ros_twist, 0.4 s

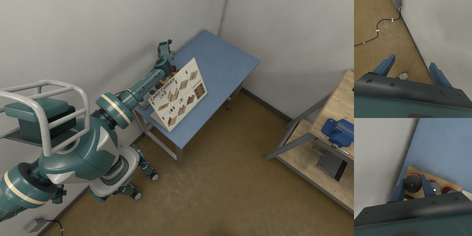R 289 -798 948, 19 -29 -94, -84 -54 0, 39. L 225 383 667, 26 22 -94, 76 -65 5, 90. Base. Camera -418 -126 1975, 29 -31 -90, -75 -66 -2

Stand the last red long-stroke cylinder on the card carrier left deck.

right_twist: {linear: {x: -0.005, y: -0.004, z: -0.061}, angular: {x: 0.00, y: 0.00, z: 0.00}}
right_gripper: {position: 0.033}
left_twist: {linear: {x: 0.000, y: 0.000, z: 0.000}, angular: {x: 0.00, y: 0.00, z: 0.00}}
left_gripper: {position: 0.090}
cmd_vel: {linear: {x: 0.000, y: 0.000}, angular: {z: 0.000}}
